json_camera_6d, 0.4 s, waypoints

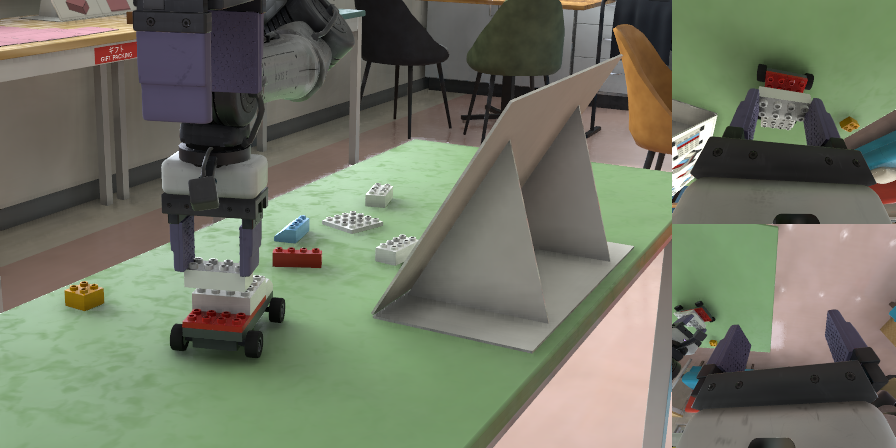R -78 -84 635, -2 96 29, -20 28 -94, 94. L -120 34 1061, -2 96 29, -98 -7 17, 57. Base. Camera 1151, 2 -96 -29
{"right": {"position": [-0.078, -0.084, 0.635], "rotation": [0.980, 0.072, -0.186, -0.199, 0.280, -0.939], "gripper": 0.094}, "left": {"position": [-0.120, 0.034, 1.061], "rotation": [-0.178, 0.283, -0.943, -0.984, -0.067, 0.165], "gripper": 0.057}, "base": [0.000, 0.000, 0.000]}

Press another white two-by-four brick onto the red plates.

{"right": {"position": [-0.078, -0.084, 0.636], "rotation": [0.980, 0.071, -0.186, -0.198, 0.281, -0.939], "gripper": 0.094}, "left": {"position": [-0.123, 0.044, 1.060], "rotation": [-0.183, 0.283, -0.941, -0.983, -0.069, 0.171], "gripper": 0.047}, "base": [0.000, 0.000, 0.000]}
